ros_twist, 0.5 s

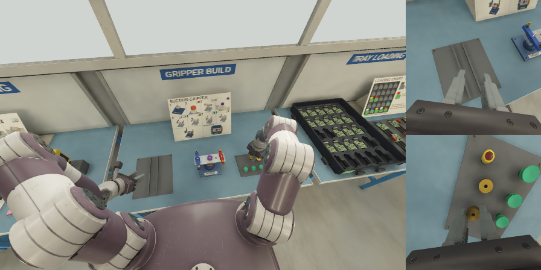R 432 -387 53, 2 0 -100, -87 -49 -2, 24. L 342 255 200, 58 -31 -75, -48 -88 -1, 32. Base. Camera 17 -12 900, 60 -9 -80, -15 -99 0

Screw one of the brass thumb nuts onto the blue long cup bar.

right_twist: {linear: {x: -0.002, y: 0.126, z: 0.148}, angular: {x: 0.00, y: 0.01, z: 0.25}}
right_gripper: {position: 0.000}
left_twist: {linear: {x: 0.000, y: 0.000, z: 0.000}, angular: {x: 0.00, y: 0.00, z: 0.00}}
left_gripper: {position: 0.032}
cmd_vel: {linear: {x: 0.000, y: 0.000}, angular: {z: 0.000}}
